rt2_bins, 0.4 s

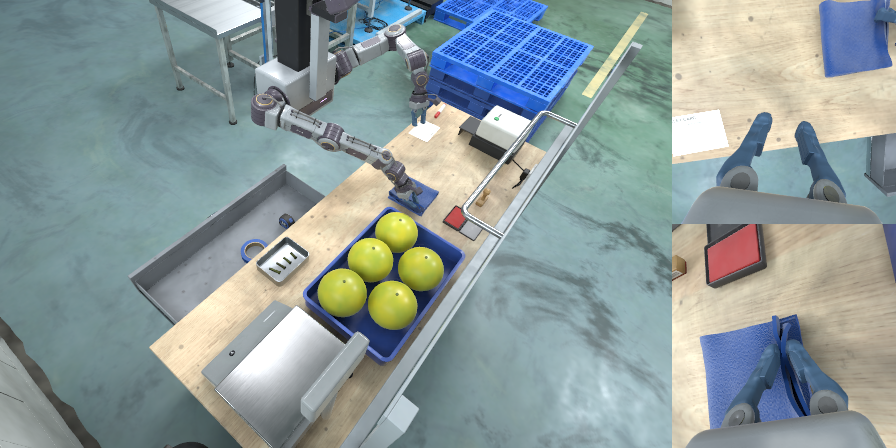R 610 28 938, 57 22 -79, 9 -97 -21, 5. L 426 294 1097, 33 -12 -94, -35 -94 0, 27. Base. Camera 928 -1012 2069, -34 52 -79, 78 62 7

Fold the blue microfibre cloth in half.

0 128 126 125 128 128 128 214 128 128 128 128 128 128 160 128 128 128
